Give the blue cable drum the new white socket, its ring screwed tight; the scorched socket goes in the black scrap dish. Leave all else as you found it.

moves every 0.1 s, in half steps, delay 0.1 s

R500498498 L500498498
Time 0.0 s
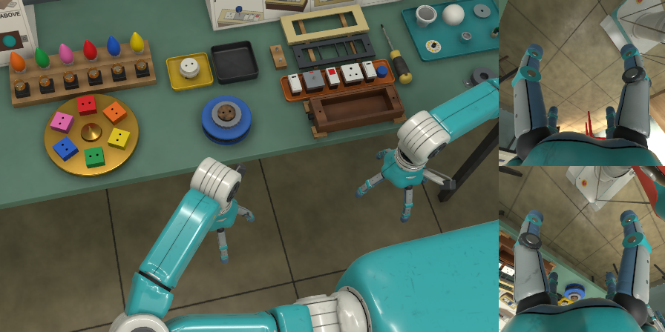C564 R589782377500600500403500474126t500427623i572500623m500572623r428500623e650748413 L498790358500600501597500525126t500573623i573500623m500427623r427500623e469753293

B503500503
B512500509
B524500519
B535501529
B545502539
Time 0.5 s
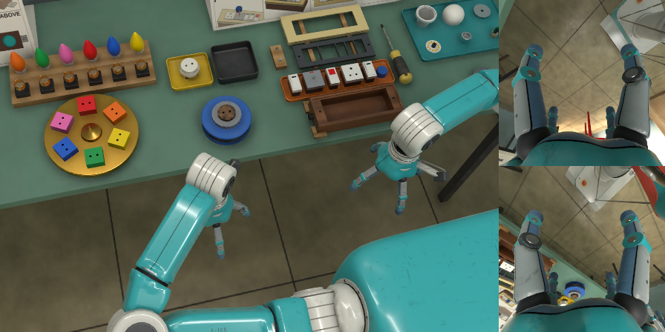C564 R585782383500600500404499471126t500427623i572500623m500572623r428500623e646748419 L495790361500600501596500528126t500573623i573500623m500427623r427500623e468753296

L500496498 B553503543
B560504544
B564505545
B566506545
R500496498 B566507539
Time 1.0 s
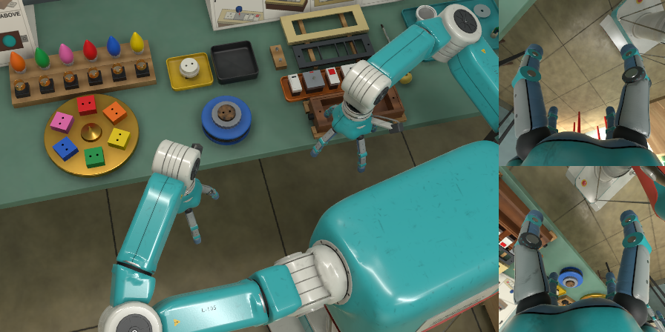C564 R563782406500600500412499453126t500427623i572500623m500572623r428500623e618748450 L479790367500600501589500546126t500573623i573500623m500427623r427500623e465754298

B562508531
B556508524
L502496498 B547509515
R504496498 L502496498 B538509507
B527510498
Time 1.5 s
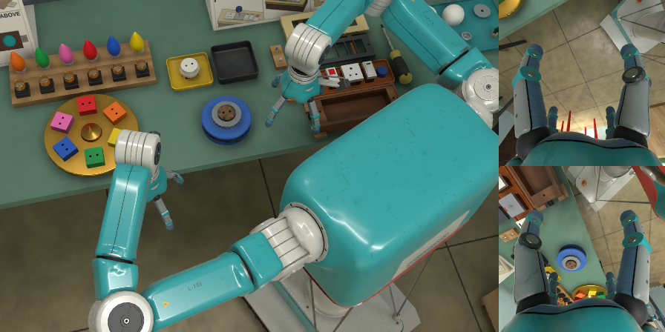C564 R537782426500600499421500438126t500427623i572500623m500572623r428500623e579748483 L461791373500600500579500561126t500573623i573500623m500427623r427500623e460753302

B514511489
hold
hold
hold
hold
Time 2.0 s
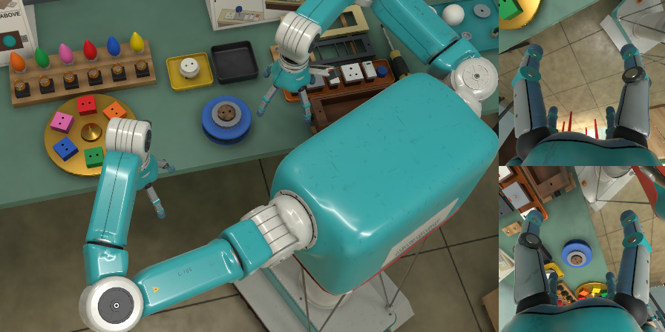C564 R535782430500600500420499440126t500427623i572500623m500572623r428500623e578748486 L459790379499600501580500560126t500573623i573500623m500427623r427500623e456753307

hold
hold
hold
hold
hold
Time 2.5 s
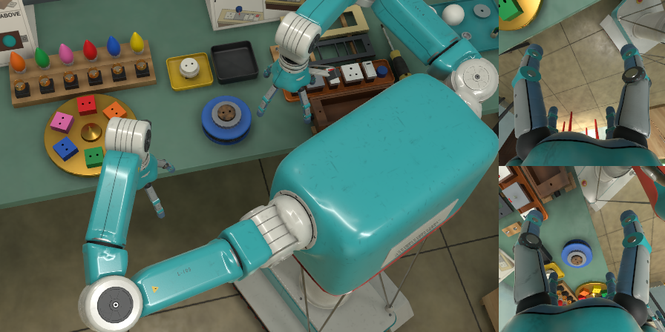C564 R535782430500600500420500440126t500427623i572500623m500572623r428500623e579748486 L459791379499600501580500560126t500573623i573500623m500427623r427500623e456753308

R494502500500512500500t500503500i497500500m500497500r503500500e506486502 L503500508500486500500 B500500500
R486508503500524500500t500512500i489500500m500489500r511500500e506476498 L505502516500470500500
R479512508500534500500i488500500m500488500r512500500e502482496 L506502524500458500500e553364516
R478512506500540500500t500510499i489500499m500489499r511500499 L510502525500452500500e557364534
R478514504500542502500t500507499i491500499m500491499r509500499 L510504529500448500500
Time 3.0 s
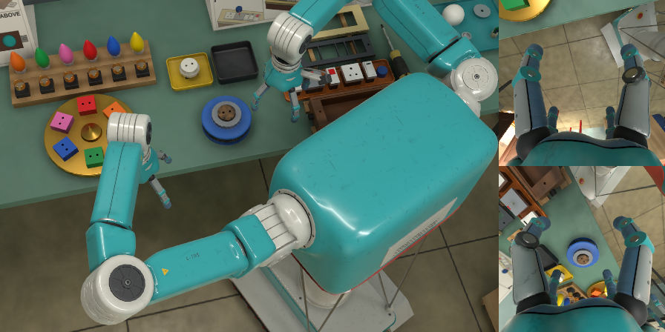C564 R532785432500600500410500457109t500439623i561500624m500561624r439500624e579745486 L459792383499600500564500577126t500573623i573500623m500427623r427500623e462737309

R465522511500554500500t500506500i496500500m500496500r504500500 L507508540500436500500
R455528511500568500500t500502501i497500501m500497501r503500501 L508510548500422500500e525438568
R455530511502574502500t500507502i480500500m500480500r520500500 L512508551500414502500e509464566
R455530513502576500500t500499500i498500500m500498500r502500500 L512508549500412502500e492490555
R451530512500578500500t500502500i496500500m500496500r504500500 L510510549502412500500e484504549
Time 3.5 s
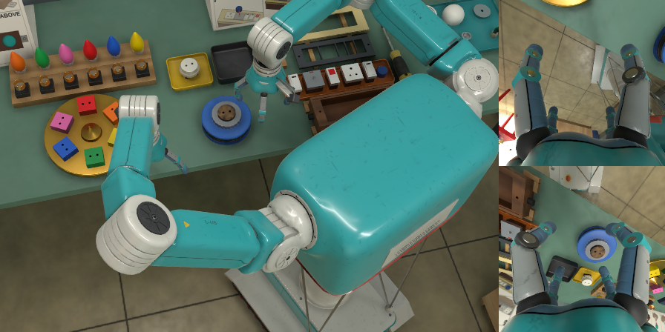C564 R522792434500600500401500513086t500447624i547500624m500547624r453500624e576746483 L462794395499600499501501600126t500573623i573500623m500427623r427500623e470717326

R453530514500578502500t500499499i508500499m500508499r492500499 L512510549502410500500e484508549
R455530513500578502500 L512510549500410500500e484512549
R453530512500576502500 L512508549500412500500e484516549
R455528511500572500500 L510508547500414502500e481520546
R459524511502566500500 L509508545500418502500e485518543
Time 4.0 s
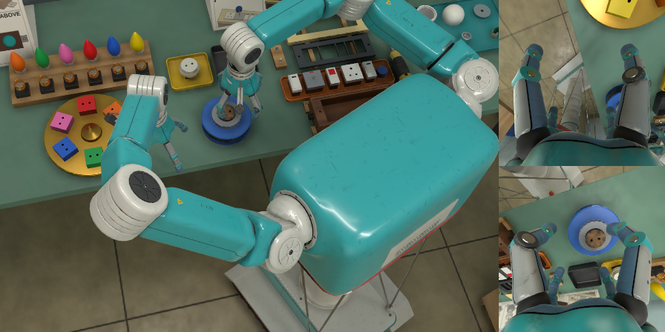C564 R507802438500600500440500580093t500446623i553500623m500553623r447500623e570750476 L465798410500600499422500563126t500573623i573500623m500427623r427500623e464720342

R471518508502552502500e483520481 L509506535500434500500e491514535
R480512503500536502500 L508504523500456500500e494510523
R490504501500518500500 L505500512502476500500e497506512
R498498500500506500500 Le498502502
R502496498
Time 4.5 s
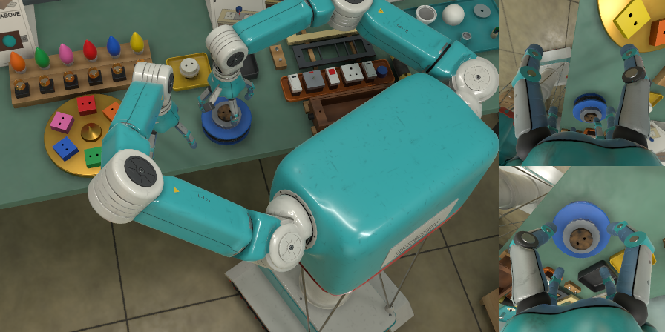C564 R502806440501600500465500594093t500446623i553500623m500553623r447500623e567753473 L466800416500600500405500530126t500573623i573500623m500427623r427500623e463722348

hold
hold
hold
hold
hold
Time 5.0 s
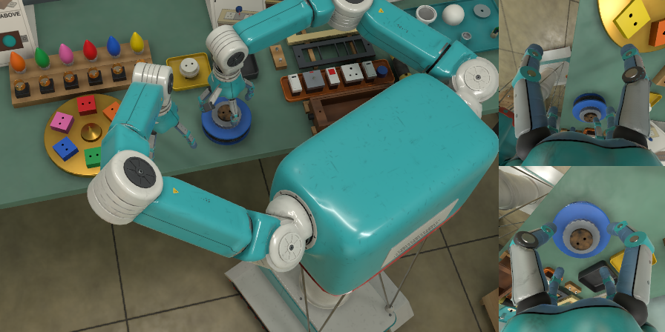C564 R502806440500600500466500594093t500446623i553500623m500553623r447500623e567753473 L466800416500600500405500531126t500573623i573500623m500427623r427500623e463722347

R502494498 L502494498
R502492498 L502492496
hold
hold
hold
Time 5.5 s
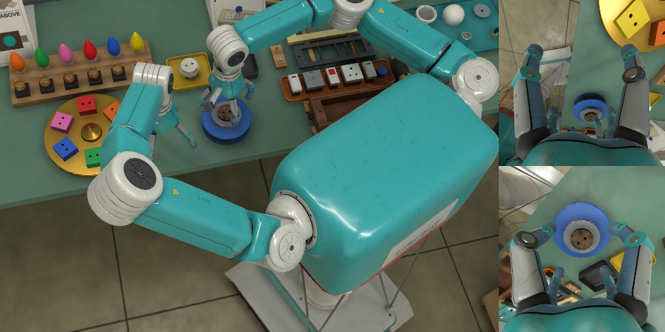C564 R502805439500600500466500594093t500446623i553500623m500553623r447500623e567753473 L466799415500600500405500531126t500573623i573500623m500427623r427500623e463722347

R502512500 L506512504500512500500
R502528498 L513530507500524500500
R502542498 L519552511500538500500
R500548498 L523562512500548500500e486528533
R500542500 L521554510500542500500e478540522
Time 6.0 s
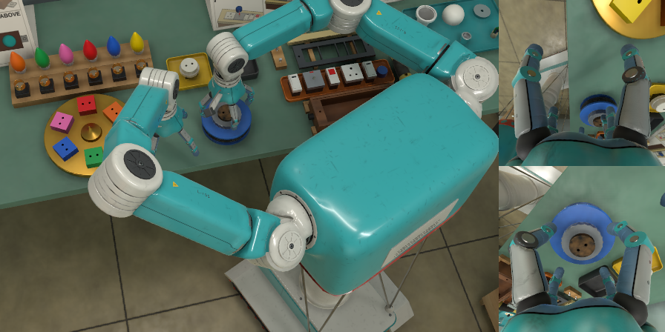C564 R502814439500600500466500594093t500446623i553500623m500553623r447500623e567758474 L470810418500600500416500555126t500573623i573500623m500427623r427500623e462726353

R502528500 L515536507502528500500e479538512
R502510498 L508516501502514500500e488520503
hold
hold
hold
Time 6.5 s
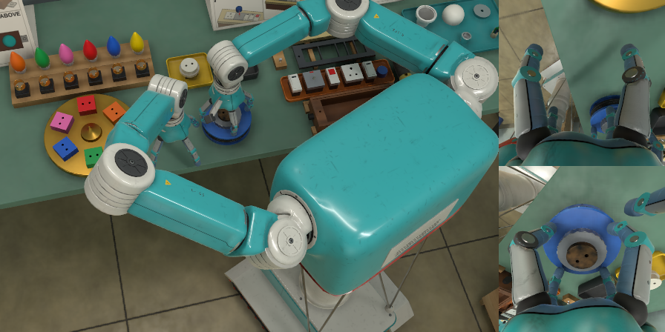C564 R502818440500600500466500594093t500446623i553500623m500553623r447500623e567760474 L472815419500600500424500565126t500573623i573500623m500427623r427500623e459731355

Rt500507500i494500500m500494500r506500500 L515506507500500500500e486530505
R500498498 L523512512e481544509
Ri494500500m500494500r506500500 Le486532507
Ri494500500m500494500r506500500 L504498502
Ri495500500m500495500r505500500
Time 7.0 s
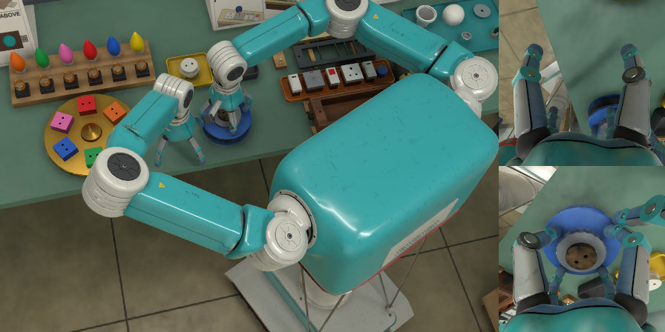C564 R502818440500600500466500594081t500453623i547500623m500547623r453500623e566760474 L474818421500600500424500565126t500573623i573500623m500427623r427500623e456737356

Ri495500500m500495500r505500500
Rt500503500i495500500m500495500r505500500
R502496500t500504500i495500500m500495500r505500500
Rt500505500i495500500m500500501r500500501
Rt500505500i500500501r499500500
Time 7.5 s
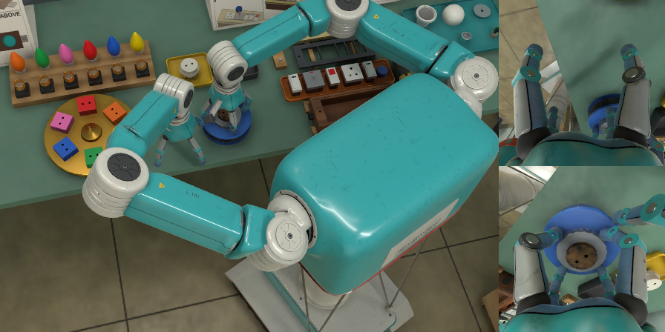C564 R502818440500600500466500594072t500456623i541500623m500542623r457500623e566760474 L474818421500600500424500565126t500573623i573500623m500427623r427500623e456737356

Rt500505500
Rt500504499i494500499m500493499r507500499 L502498500502500498500
Rt500517496i473500493m500473493r526500494 L504502500508500493500
Rt500530489i458500481m500457481r542500483 L506506500511500491500
Rt500535485i453500475m500453475r547500476 L508508501511500491500
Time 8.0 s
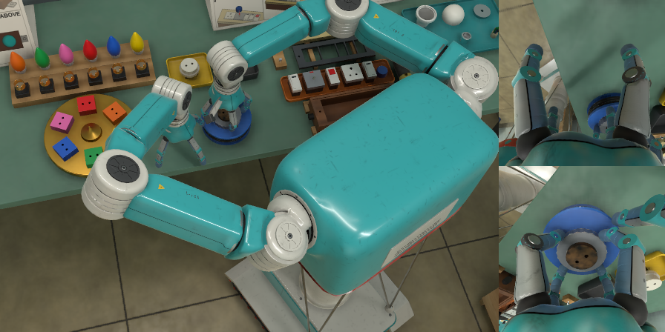C564 R502818440500600500466500594067t500460623i540500623m500541623r459500623e566760474 L475818421503600503424500565126t500573623i573500623m500427623r427500623e456737355

Rr546500477 L510510503508500493500
Rm500454476 L508512501
L504512500
Rt500533486 L502512498e505494510
L502512498e507490512
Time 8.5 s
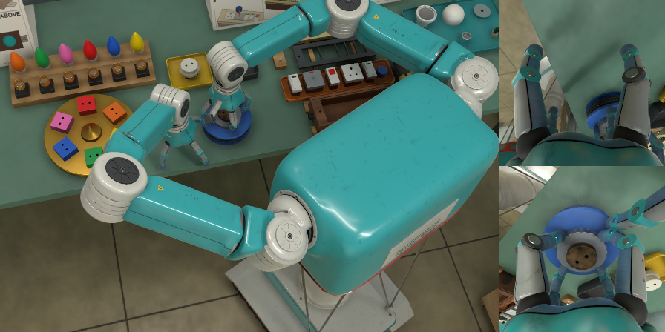C564 R502819439500600500465500594066t500461623i539500623m500540623r459500623e566760474 L476822422507599509424500565126t500573623i573500623m500427623r426500622e455737354

L502510500e505494512
Lr503500502e501502512
Lr504500502
hold
Lr505500502
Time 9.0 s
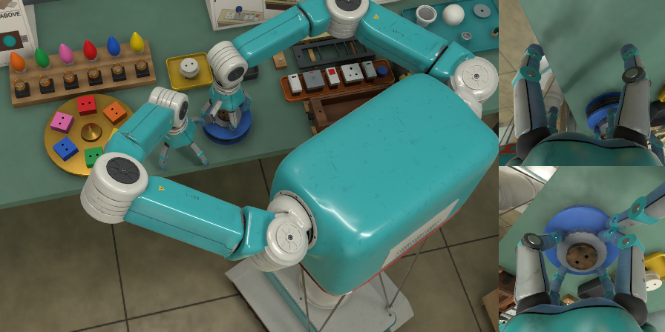C564 R502819439500600500465500594066t500461623i539500623m500540623r459500623e567760474 L476822422508599510425499566126t500573623i573500623m500427623r425500622e456736354

hold
R500496498500482500500 Lr505500502
R500500498500438500500
R502502498500400500500 Lr506500503
R502500498500384500500e502502502
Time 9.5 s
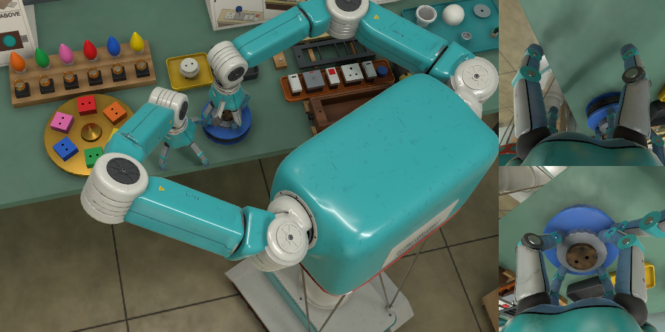C564 R502819440500600500440500580066t500461622i539500623m500540623r459500623e567761474 L476822422508599511425499566126t500573623i573500623m500427623r425500622e456737353

R502500498500382498500 L502508498
R502500498500382498500 Lr507500503
R500500498500384500500
R500500498498384500500e498504500 Lr508500503
R500500498500382498500
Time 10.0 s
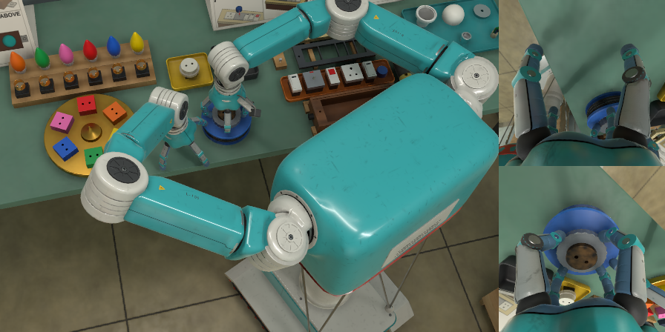C564 R502819440499600500401500485066t500461622i539500623m500540623r459500623e567762474 L476822422508599511425499566126t500573623i573500623m500427623r426500623e456736354

R500500498500382498500 Lr508500503
R500500498498384498500 L502504498
R500500498498384500500e500500500 L502492498e511480515
R500500498500382500500 L493476492r508500503e512474505
R500500498500384500500 L476460480494500504500r508500503e508476479
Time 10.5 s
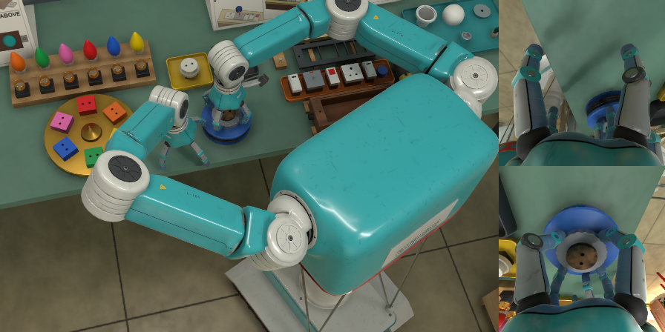C564 R502818440500600500467500406066t500461622i539500623m500540623r460500622e567763475 L476821421508599509424500566126t500573623i573500623m500427623r429500624e456735354

R500500498500384498500 L459450465494500504500r501500500e507474455
R500500498500384498500 L450444450494500504500r495500498e505478437
R500500498500384500500 L443442438494500506500e502490424
R500500498500384500500 L441442428494500506500e500504416
R500500496500384500500 L440442426494500504500
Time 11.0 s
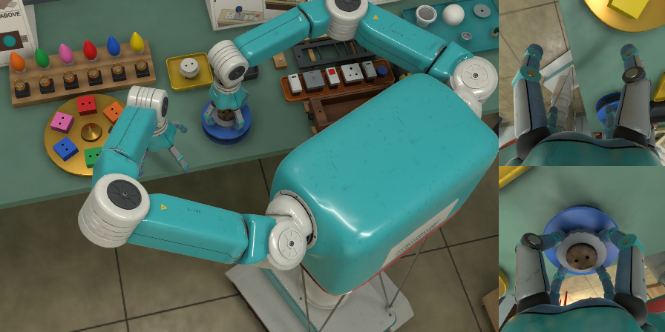C564 R502818440500600500567500426066t500461622i539500623m500540623r460500622e567763475 L464808409504600505424500565126t500573623i573500623m500427623r429500624e458730340

R500500496500384498500 L441444428494500504500
R500500496500384498500 L447450438494500504500r499500500
R500500496500384500500 L462462453494500504500
R502500496500400500500e500498500 L476476470
R502500498500446500500 L489488485498500502500
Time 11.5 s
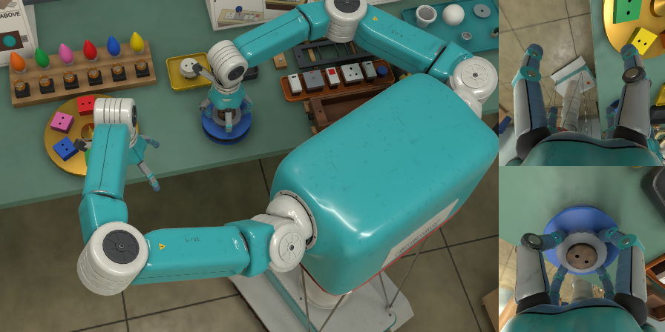C564 R502818440500600500596500530066t500461622i539500623m500540623r460500622e567764474 L450795392500600501424500565126t500573623i573500623m500427623r427500623e459734320

R502500498500484498500
hold
hold
hold
R502498498t500529489i459499481m500459482r541499482
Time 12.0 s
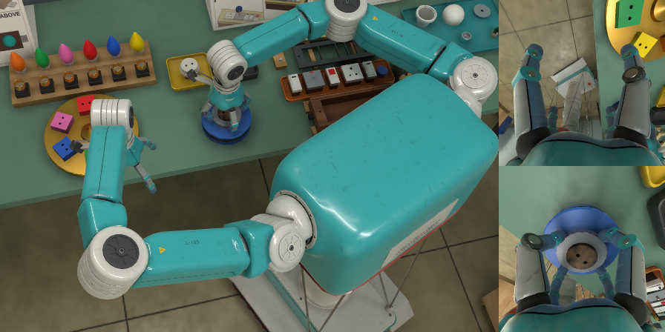C564 R502818440500600500593500536066t500461622i539500623m500540623r460500622e567764474 L450795392500600500424500565126t500573623i573500623m500427623r427500623e459735320

R502496498500502500500t500513497i481500496m500481496r519500496
R502494498500504500500t500499500i500500501m500500501r500500501
R502494498500504500500t500498500i501500500m500502500r498500500
R502494500502508500500t500497500i502500500m500502500r497500500
R500496500502522500500t500497500i503500500m500503500r497500500
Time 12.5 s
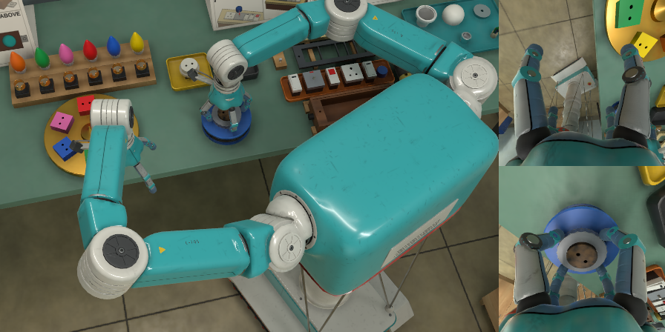C564 R502818440500600500594500534071t500458623i542500623m500543623r457500623e567764474 L450795392500600500424500565126t500573623i573500623m500427623r427500623e459735320

R500496500500560500500t500492500i509500500m500507500r492500500
R502496498500598502500r493500500
R502496500500616502500i505500500r496500500e500496502
R500496500500618500500
R500496500500620500500
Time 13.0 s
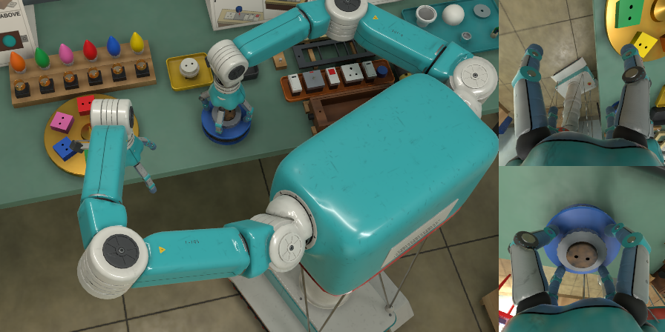C564 R502818440500600500592500461086t500450623i550500624m500549623r450500623e567763475 L450795392500600500424500565126t500573623i573500623m500427623r427500623e459735320

R502498498502620500500e502496500
R502498498502620500500
R500496498500618500500t500500501
R500496498500618500500e502494500
R500496500500620500500
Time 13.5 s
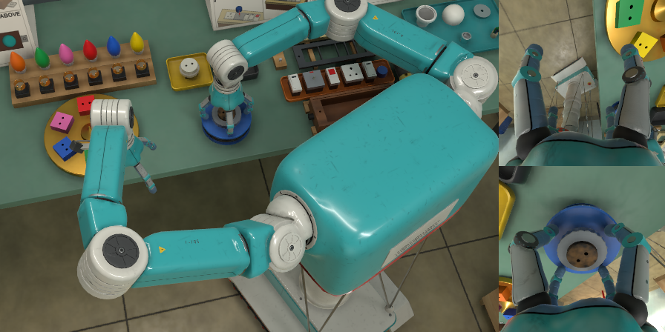C564 R502818440500600500507500400087t500450623i550500624m500550623r450500623e567763474 L450795392500600500424500565126t500573623i573500623m500427623r427500623e459734320

R500496500502620502500
R502498500502620500500
R502496500500620500500e502492502
R500496498500618502500
R502496498500618502500
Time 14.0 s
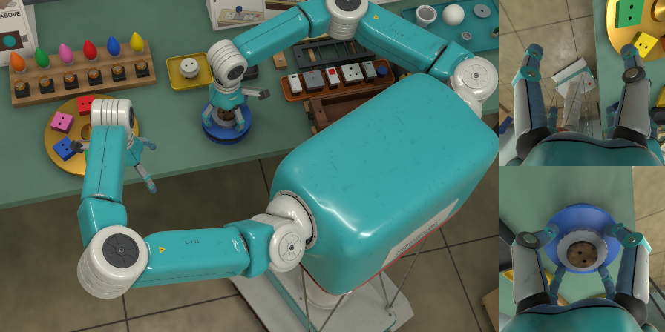C564 R502818440500600500413500450086t500450624i550500624m500550623r450500623e567762474 L450795392500600500424500565126t500573623i573500623m500427623r427500623e459734320

R502496498500620500500
R500496500500620500500e502492500
R500496498500620500500
R502496498500620500500
R502498500500620500500e498494498
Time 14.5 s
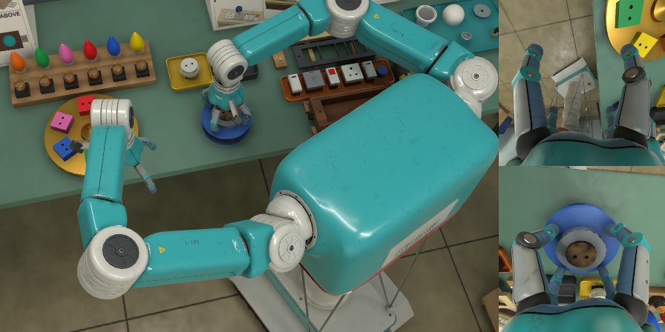C564 R502818440500600500417500556086t500450624i550500624m500550623r450500623e567760474 L450795392500600500424500565126t500573623i573500623m500427623r427500623e459735320

R500498500502618500500
R500496500502618500500
R502496498500620502500e500488500
R502496500500620502500
R502496500500618500500
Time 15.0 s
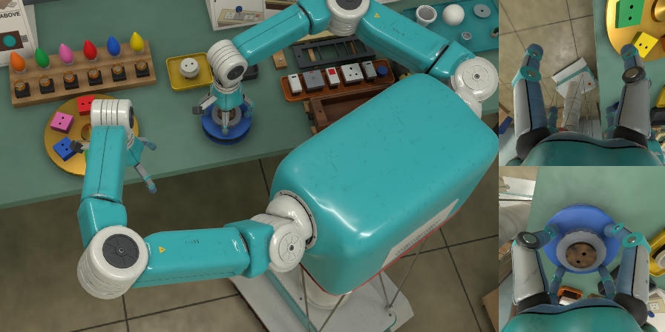C564 R502818440500600500524500597086t500450624i550500624m500550623r450500623e567758474 L450795392500600500424500565126t500573623i573500623m500427623r427500623e459735320

R502496498500612500500
R500496498502570500500
R500496500502526500500
hold
hold
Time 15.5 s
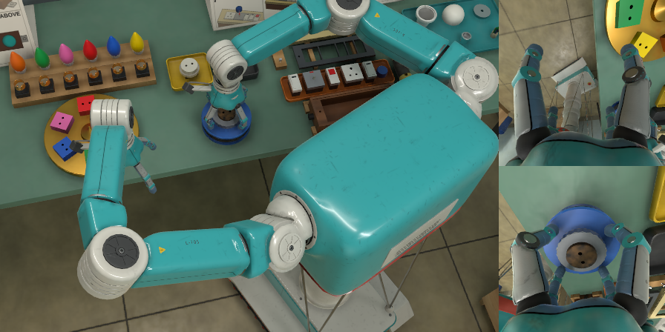C564 R502818440500600500570500571086t500450624i550500624m500550623r450500623e566757473 L450795392500600500424500565126t500573623i573500623m500427623r427500623e459735320

Rt500504500i497500500m500496500r504500500
R502496498500498500500t500505500i496500500m500495500r505500500
Ri496500500r505500500
R500498498500498500500t500503500i496500500m500495500r505500500
Rt500504500i496500500m500495500r505500500
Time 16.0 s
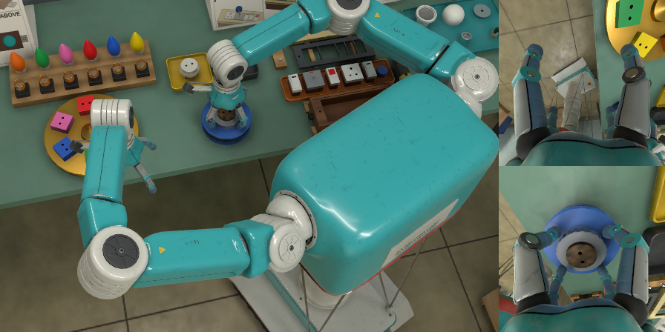C564 R502818440500600500569500572077t500455624i546500624m500545623r455500623e566757473 L450795392500600500424500565126t500573623i573500623m500427623r427500623e459735320

R502496498500496500500t500504500i495500500m500495500r505500500
R502496500500492500500t500505500i495500500m500495500r501500500
R500496500500480500500t500505500i495500500m500500499r499500500
R500498500500442500500t500500499i495500500m500501500r499500500
R502498500498402500500t500507498i490500498m500489498r512500498e502504504
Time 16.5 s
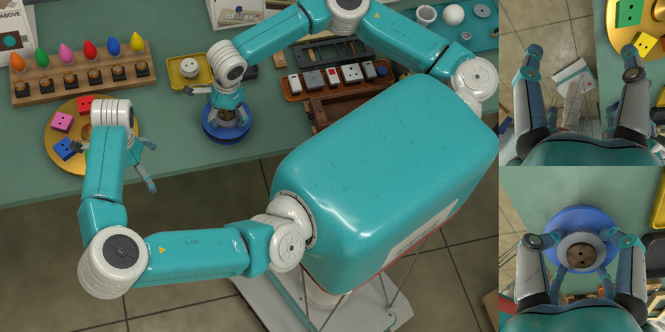C564 R502818440500600500552500585071t500459624i541500624m500543623r456500623e566758473 L450795392500600500424500565126t500573623i573500623m500427623r427500623e459735320

R502498500498384500500t500521494i472500491m500469491r532500491
R502500498500380500500t500533487i457500479m500455479r546500479
R502500498500380500500t500536485i454500475m500454476r548500475
R502500500500380500500r547500476e498506500
R502500500500380500500i455500476
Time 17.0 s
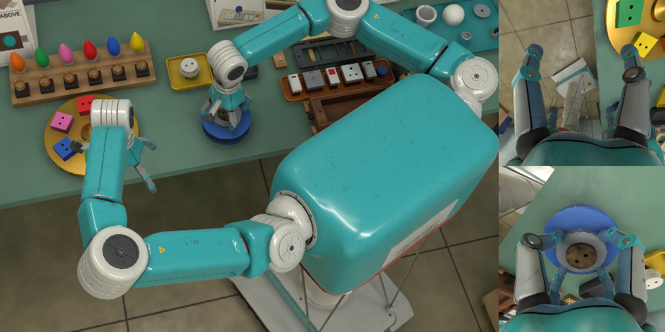C564 R502818440500600500448500585066t500460622i539500623m500539622r460500623e567760474 L450795392500600500424500565126t500573623i573500623m500427623r427500623e459734320

R500498500500380500500t500534486
R500500500500382498500e502502500
R500500502500380498500
R500498502500380500500
R500498502500380500500
